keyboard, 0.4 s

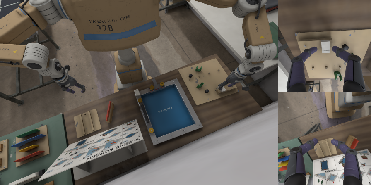R -394 674 322, 0 100 0, 100 0 3, 37, tips 0 -27 146, 0 26 146. L 463 765 367, -1 100 0, -96 -1 -29, 41, tips 0 29 146, 0 -29 146. Base. Camera 836, -6 91 41, 100 7 0

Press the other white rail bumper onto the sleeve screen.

R> x1 L> f5 x4 thumb 0 -5 0 index 0 5 0
